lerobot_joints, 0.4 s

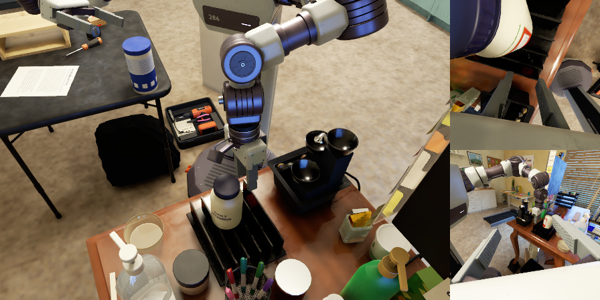R joints 40 61 -3 110 -66 50 -131, 433 -206 1234, 4 99 -12, 94 0 34, 104. L joints 113 27 -121 92 -73 11 112, 569 225 1005, 10 12 -99, -64 -75 -16, 44. Torso joints 751. Camera 1021 367 1651, -60 -26 -75, -40 92 0
{"right_j1.pos": 39.8, "right_j2.pos": 61.1, "right_j3.pos": -2.7, "right_j4.pos": 110.0, "right_j5.pos": -65.7, "right_j6.pos": 50.4, "right_j7.pos": -131.4, "right_grip.pos": 100, "left_j1.pos": 113.0, "left_j2.pos": 26.7, "left_j3.pos": -120.7, "left_j4.pos": 92.1, "left_j5.pos": -72.9, "left_j6.pos": 11.3, "left_j7.pos": 111.8, "left_grip.pos": 42, "t1.pos": 750.8}

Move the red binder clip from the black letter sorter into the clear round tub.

{"right_j1.pos": 39.8, "right_j2.pos": 61.1, "right_j3.pos": -2.7, "right_j4.pos": 110.0, "right_j5.pos": -65.7, "right_j6.pos": 50.4, "right_j7.pos": -131.4, "right_grip.pos": 100, "left_j1.pos": 111.1, "left_j2.pos": 26.2, "left_j3.pos": -121.0, "left_j4.pos": 90.5, "left_j5.pos": -72.1, "left_j6.pos": 10.3, "left_j7.pos": 111.6, "left_grip.pos": 42, "t1.pos": 750.8}
